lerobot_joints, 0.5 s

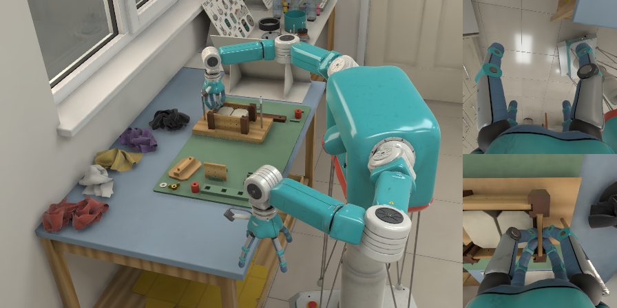R joints 55 75 -50 71 86 -89 75, 498 -543 107, 0 -2 -100, 38 -93 2, 9, tips 0 -11 122, 11 0 122, 0 11 122, -11 0 122. L joints 66 92 -52 117 -77 93 -18, 384 397 217, 0 0 -100, 51 -86 0, 126, tips 0 73 123, 73 0 123, 0 -73 123, -73 0 123. Torso joints 402. Base. Camera 460 1419 1224, -1 -82 -57, -100 5 -6
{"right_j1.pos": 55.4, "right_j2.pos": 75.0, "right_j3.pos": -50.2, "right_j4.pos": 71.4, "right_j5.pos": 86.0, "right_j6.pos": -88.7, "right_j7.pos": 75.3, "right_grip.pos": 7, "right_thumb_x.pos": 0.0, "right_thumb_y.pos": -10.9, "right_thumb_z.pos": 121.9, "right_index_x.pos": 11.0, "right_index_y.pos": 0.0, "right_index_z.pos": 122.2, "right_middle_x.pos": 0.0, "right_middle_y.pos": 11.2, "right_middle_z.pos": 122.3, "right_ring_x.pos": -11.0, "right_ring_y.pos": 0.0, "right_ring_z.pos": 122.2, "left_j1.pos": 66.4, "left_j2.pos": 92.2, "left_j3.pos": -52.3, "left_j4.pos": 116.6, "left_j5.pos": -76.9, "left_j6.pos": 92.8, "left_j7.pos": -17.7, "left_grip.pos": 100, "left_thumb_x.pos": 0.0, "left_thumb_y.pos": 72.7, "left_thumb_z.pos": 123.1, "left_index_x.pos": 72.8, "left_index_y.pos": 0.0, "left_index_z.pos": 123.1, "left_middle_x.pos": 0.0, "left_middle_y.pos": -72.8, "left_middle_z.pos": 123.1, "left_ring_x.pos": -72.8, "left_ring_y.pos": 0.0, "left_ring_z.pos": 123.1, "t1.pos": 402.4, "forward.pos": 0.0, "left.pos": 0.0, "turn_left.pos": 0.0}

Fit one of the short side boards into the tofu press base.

{"right_j1.pos": 54.8, "right_j2.pos": 74.9, "right_j3.pos": -50.2, "right_j4.pos": 71.6, "right_j5.pos": 85.8, "right_j6.pos": -88.0, "right_j7.pos": 75.4, "right_grip.pos": 0, "right_thumb_x.pos": -1.0, "right_thumb_y.pos": 1.9, "right_thumb_z.pos": 114.0, "right_index_x.pos": -7.0, "right_index_y.pos": -2.0, "right_index_z.pos": 111.3, "right_middle_x.pos": -3.0, "right_middle_y.pos": -8.9, "right_middle_z.pos": 108.5, "right_ring_x.pos": 10.0, "right_ring_y.pos": -2.0, "right_ring_z.pos": 107.4, "left_j1.pos": 66.4, "left_j2.pos": 92.3, "left_j3.pos": -52.3, "left_j4.pos": 116.6, "left_j5.pos": -76.9, "left_j6.pos": 92.8, "left_j7.pos": -17.6, "left_grip.pos": 100, "left_thumb_x.pos": 0.0, "left_thumb_y.pos": 72.7, "left_thumb_z.pos": 123.1, "left_index_x.pos": 72.8, "left_index_y.pos": 0.0, "left_index_z.pos": 123.1, "left_middle_x.pos": 0.0, "left_middle_y.pos": -72.8, "left_middle_z.pos": 123.1, "left_ring_x.pos": -72.8, "left_ring_y.pos": 0.0, "left_ring_z.pos": 123.1, "t1.pos": 402.4, "forward.pos": 0.0, "left.pos": 0.0, "turn_left.pos": 0.0}
